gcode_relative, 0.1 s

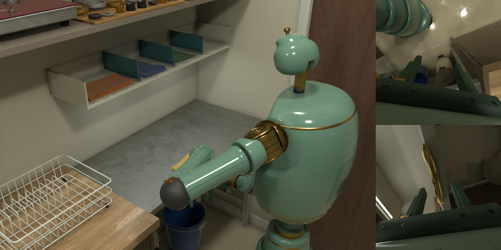R 416 -30 860, 98 0 -18, -18 0 -98, 53. L 268 252 968, 0 0 -100, 57 82 0, 70. Base. Camera -391 1174 1919, 54 -69 -48, -79 -61 -1

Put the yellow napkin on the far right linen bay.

T1 G91 G1 X1.8 Y-0.2 Z0.3
